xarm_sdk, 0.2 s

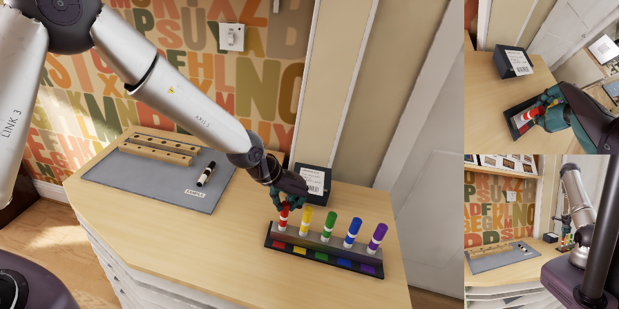R 512 -374 132, 0 -3 -100, 57 -82 2, 13, tips 15 34 124, 24 61 125, 7 61 125, -10 43 56, -22 42 51. Base. Camera 18 -400 643, 76 26 -59, 32 -95 0
arm.set_servo_cartesian([512.5, -374.3, 131.9, 178.8, 1.0, 34.9])
arm.set_gripper_position(111)
arm.move_thumb(14.5, 33.5, 124.4)
arm.move_index(23.9, 61.3, 124.9)
arm.move_middle(6.7, 60.9, 125.4)
arm.move_ring(-10.4, 42.8, 56.1)
arm.move_little(-22.0, 42.0, 51.0)
base.move(0.0, 0.0, 0.0)

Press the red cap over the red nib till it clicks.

arm.set_servo_cartesian([512.0, -374.0, 126.1, 178.8, 1.0, 35.0])
arm.set_gripper_position(0)
arm.move_thumb(15.8, 50.6, 118.5)
arm.move_index(22.4, 53.7, 122.4)
arm.move_middle(5.5, 51.2, 121.3)
arm.move_ring(-10.2, 42.6, 55.9)
arm.move_little(-21.5, 41.9, 51.1)
base.move(0.0, -0.2, 0.0)
